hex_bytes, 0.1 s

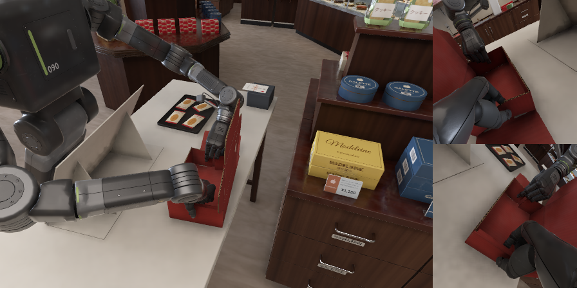R -58 621 480, 0 100 -9, 21 9 97, 1, tips 16 32 124, 18 50 120, 7 46 59, -10 43 56, -22 42 51. L -27 622 707, -25 97 -5, 19 10 98, 0, tips 13 -40 124, 16 -53 126, 6 -45 63, -11 -41 63, -20 -39 54. Base. Camera 1470, 0 62 78, 100 -1 0

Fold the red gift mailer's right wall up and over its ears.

7FA8117F67F38117FCFFF800800800800800800800800800800800800800800800800800800800800800FFF800800800800800800800800800800800800800800800800800800
